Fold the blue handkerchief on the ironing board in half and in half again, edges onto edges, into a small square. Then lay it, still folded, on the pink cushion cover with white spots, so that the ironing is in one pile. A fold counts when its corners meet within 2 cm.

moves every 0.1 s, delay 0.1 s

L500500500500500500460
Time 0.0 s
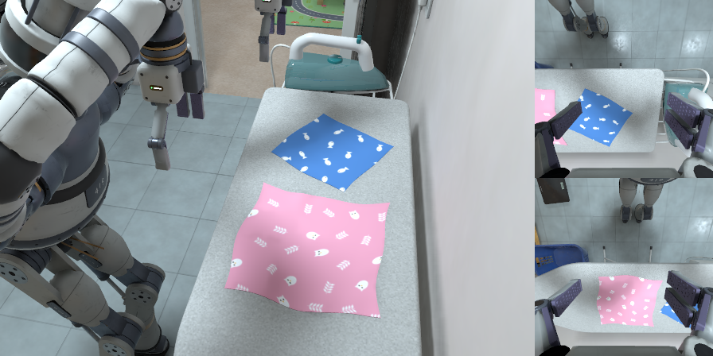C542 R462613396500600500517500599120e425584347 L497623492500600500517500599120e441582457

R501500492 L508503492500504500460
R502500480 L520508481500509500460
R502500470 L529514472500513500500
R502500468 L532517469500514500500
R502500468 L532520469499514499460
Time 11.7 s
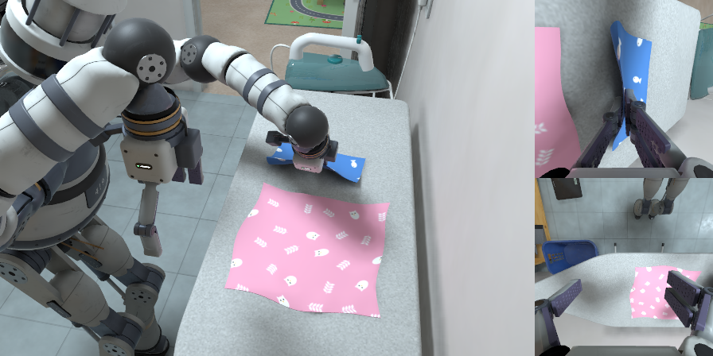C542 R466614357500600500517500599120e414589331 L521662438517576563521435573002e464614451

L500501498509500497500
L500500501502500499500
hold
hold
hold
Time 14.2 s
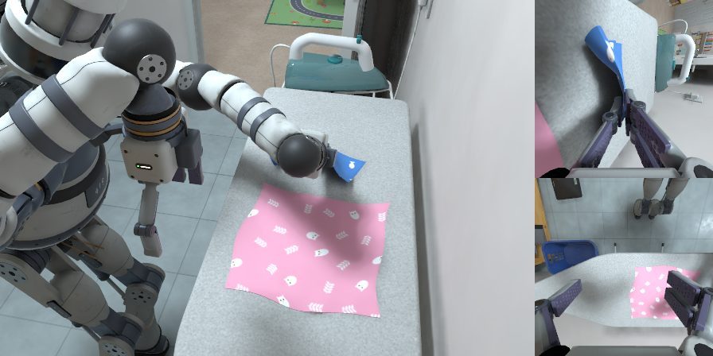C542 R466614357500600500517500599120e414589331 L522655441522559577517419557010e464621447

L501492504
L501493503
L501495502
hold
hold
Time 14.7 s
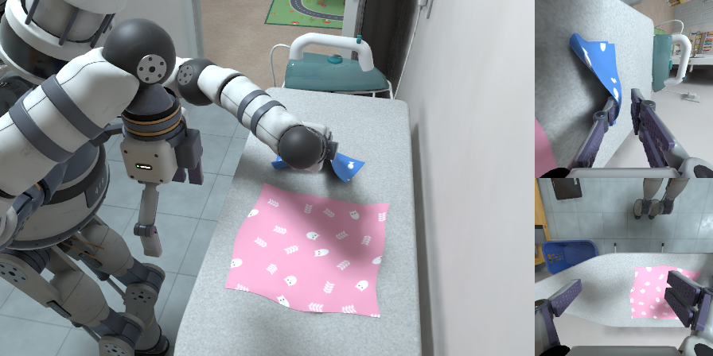C542 R466614357500600500517500599120e414589331 L523652443522559577517419557023e464619448

hold
hold
L499503497493500501500
L498506494486500503500
L496505490480500505500
L496503488478500507500
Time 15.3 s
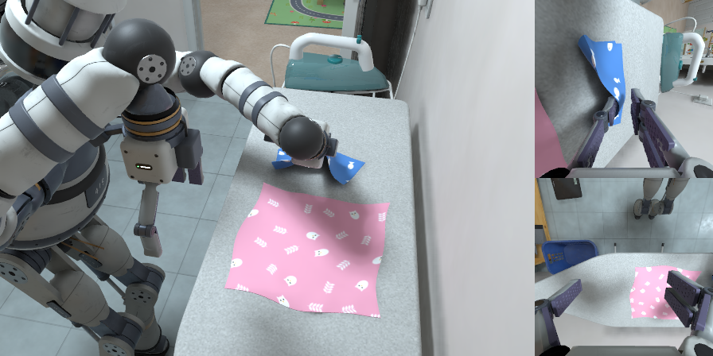C542 R466614357500600500517500599120e414589331 L522654440520572567520430569023e465615452

L496499486475500508500
L496495486475502509500
L497488490481514510500
L498483494489527511500
L499483498493535511500
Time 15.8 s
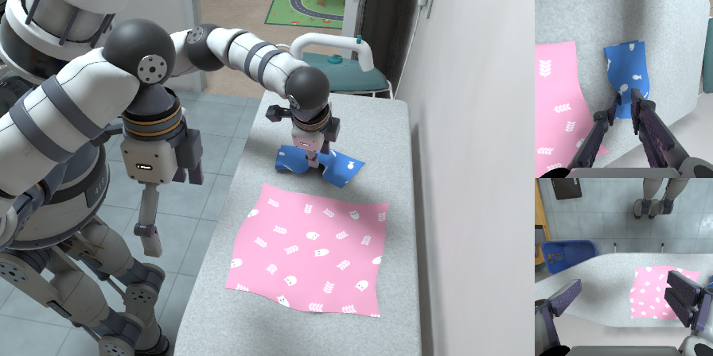C542 R466614357500600500517500599120e414589331 L520650435515592536543461582023e467606464

L501486500494537511500
L503489506495537511500
L503491510495536511500
L504494513495536510500
L504497515494536510500
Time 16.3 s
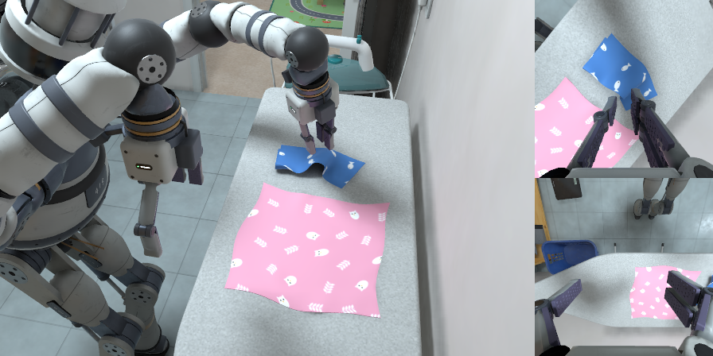C542 R466614357500600500517500599120e414589331 L521644438515598516590480540023e468602477

L505501516494536510500
L505504517495536510500
L505508518495536510500e508513517
L505510518496534510500e507516512
L504508513497522506500
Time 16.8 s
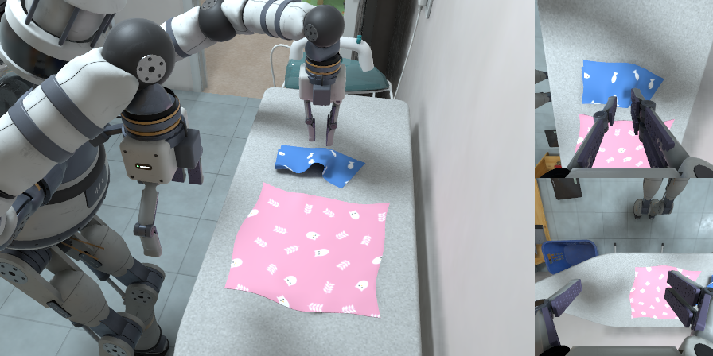C542 R466614357500600500517500599120e414589331 L524647446502600501598498479023e471607487

hold
hold
hold
hold
L499504498500500500540
L498511493500500501540
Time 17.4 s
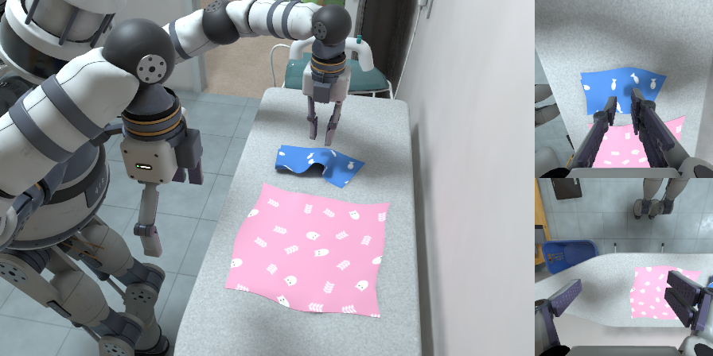C542 R466614357500600500517500599120e414589331 L524648448501600499596499472023e472608488

L497518490501500501540
L497520489501500500540
L497520490500500500540
L497519490500500500534
L497519489
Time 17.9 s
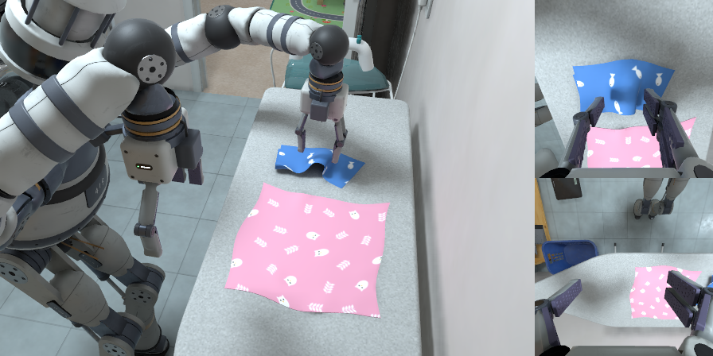C542 R466614357500600500517500599120e414589331 L523657443500600500596500472066e473611487

L496519488
L496517490
L497515491
L498513493
L499512494
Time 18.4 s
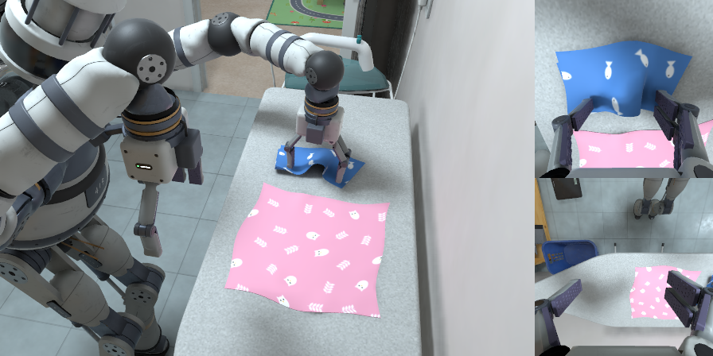C542 R466614357500600500517500599120e414589331 L521665438500600501596500472094e474614486

L499509497
L499506498
L499504497
L500502497
hold
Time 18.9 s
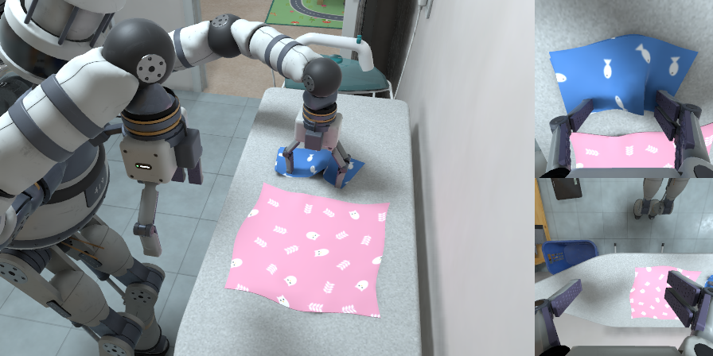C542 R466614357500600500517500599120e414589331 L521667437501600501596500472096e474614485

hold
hold
L499502499499501500500
L498500499499501498500
L496500499498500496500
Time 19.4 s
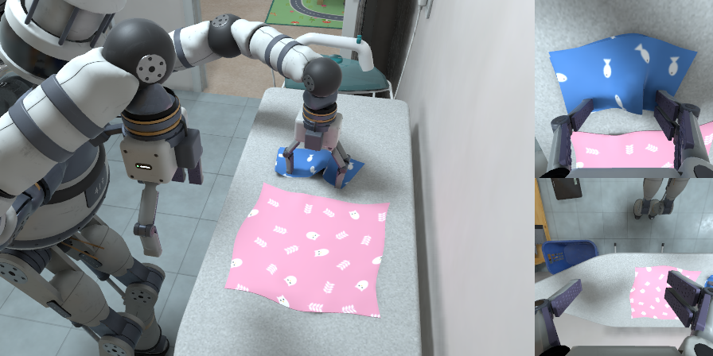C542 R466614357500600500517500599120e414589331 L521666437502600500596499472095e474614486

L493500500
L491501500499500498500
L490501500
L490501500
L492501501
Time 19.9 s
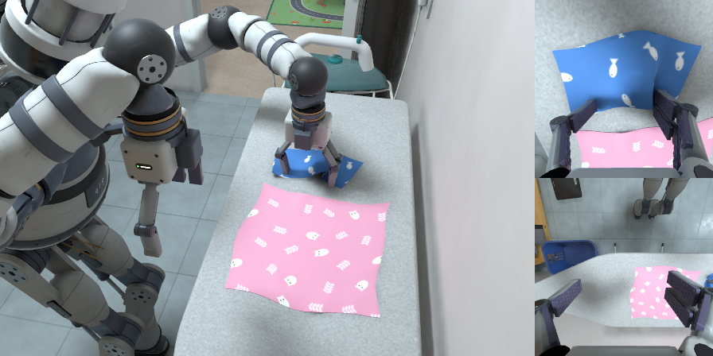C542 R466614357500600500517500599120e414589331 L516666436505600499596495472093e473611492

L495501501
hold
hold
hold
L501494500
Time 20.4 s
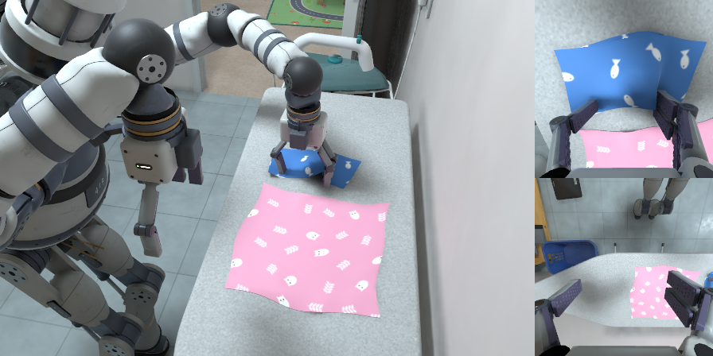C542 R466614357500600500517500599120e414589331 L515666437505600499596495472093e473611492

L502488500
L505482505499496500500
L508481511499492500500
L511485514500490500500
L511491513500490500500
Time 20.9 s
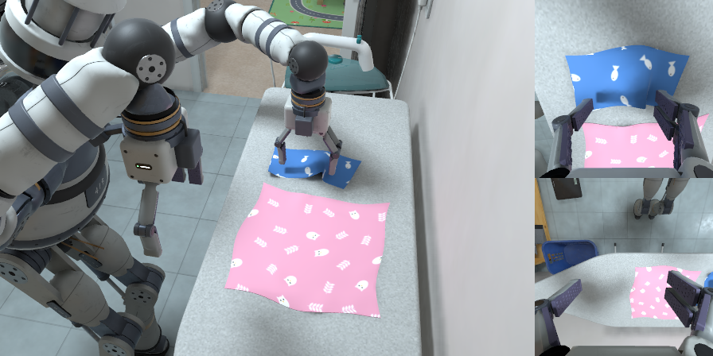C542 R466614357500600500517500599120e414589331 L518659440505600499598495480094e472608493

L508497509500493500500
hold
hold
hold
L499502497504500499486
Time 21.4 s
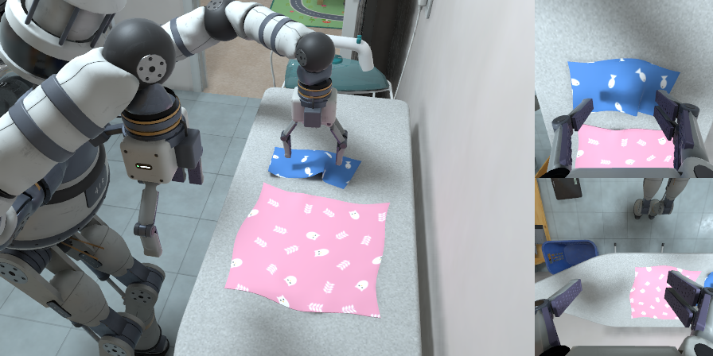C542 R466614357500600500517500599120e414589331 L520658443505600499599495486094e472608493

L499504495506500498500
L499507495505500498500
L500510498
L500512500
L500512500
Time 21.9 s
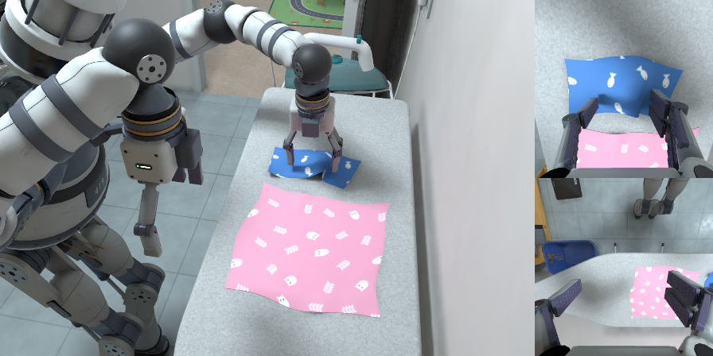C542 R466614357500600500517500599120e414589331 L520662441507600505599494486080e472608490

L500509500
L500507500
hold
hold
hold
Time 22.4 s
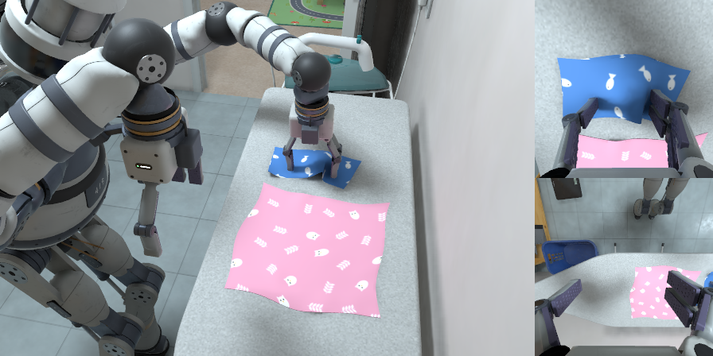C542 R466614357500600500517500599120e414589331 L520665441507600505599494486080e473609490

L500501500500500501466
L498501501
L496500501
L495500501
L496501501
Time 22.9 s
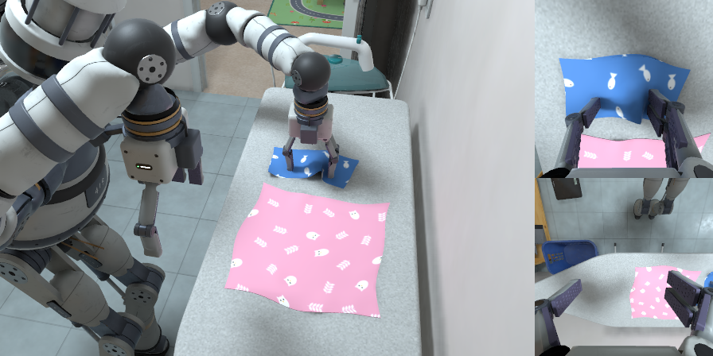C542 R466614357500600500517500599120e414589331 L518664441506600505599495486056e472609491

hold
L500503500
hold
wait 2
L500498500500500499500
L499496500500500497500
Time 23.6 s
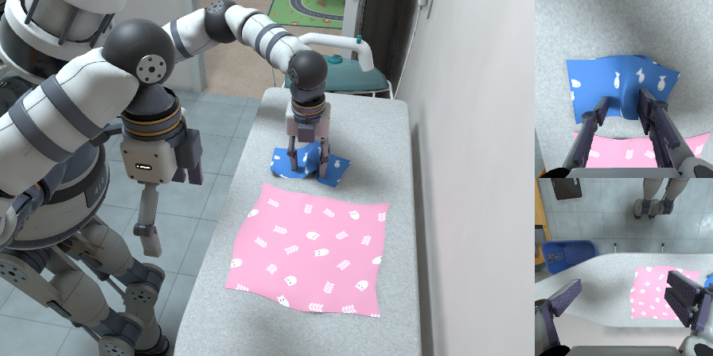C542 R466614357500600500517500599120e414589331 L518664441506600505599494486046e472608492

L497496501499500496500
L495499501499500496500
L497501501
L499502500
hold
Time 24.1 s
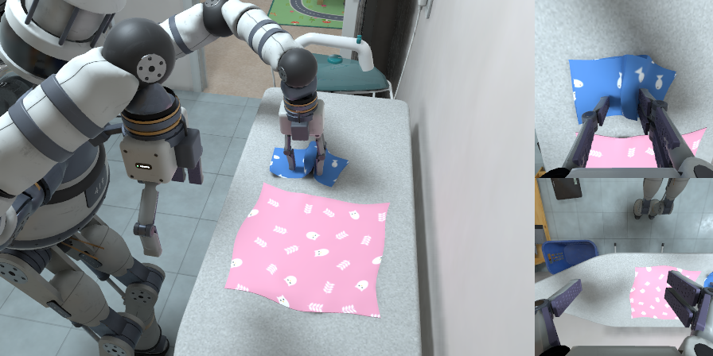C542 R466614357500600500517500599120e414589331 L516663442512599504598489486046e471607495

hold
L499501500
L499502500
hold
L500502500
hold
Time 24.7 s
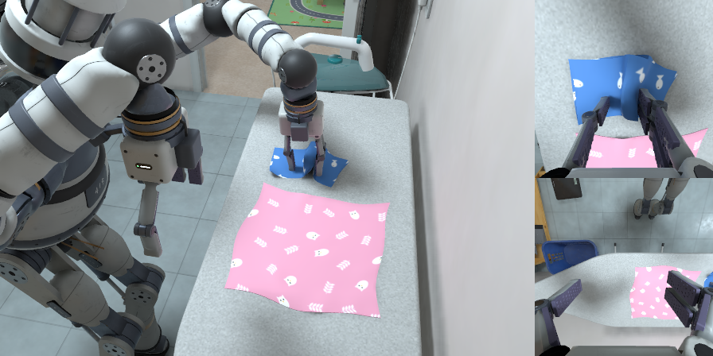C542 R466614357500600500517500599120e414589331 L516664442511599504598489486046e471607495

hold
L496502501500500500490
L492502501500500500490
L492502502500500500490
L493502502
hold
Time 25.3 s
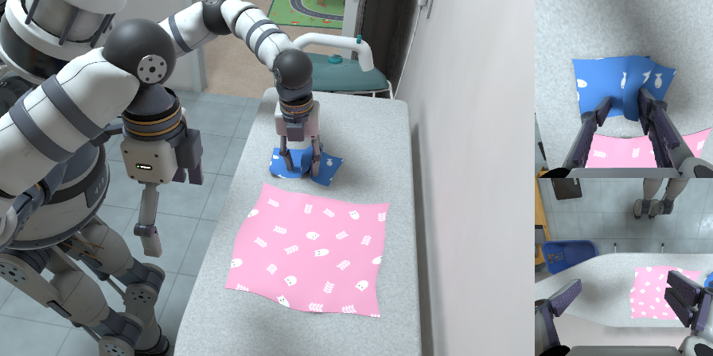C542 R466614357500600500517500599120e414589331 L514664442512599504598489486042e470606497

L499502500500500500490
L500502500500500500490
L500502500500500500490
L500502500501500500490
L500502500501500500490
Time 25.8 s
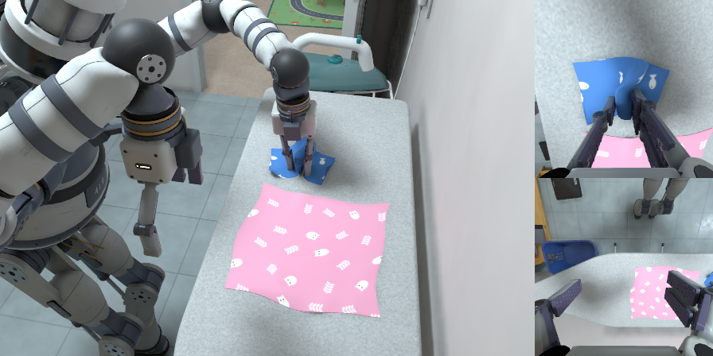C542 R466614357500600500517500599120e414589331 L513664442511599504598489486020e470606497

L500502500500500500490
L500501500500500500491
L500501500500500500491
L500502500500500500492
L500502501500499500494
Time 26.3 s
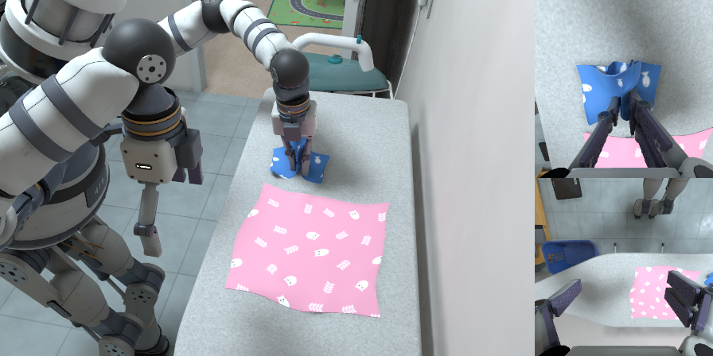C542 R466614357500600500517500599120e414589331 L513664442512599504598489486012e470605497

L500502501500500500494
L500502501500500501494
hold
L500502500501500500495
L500502500501500500495
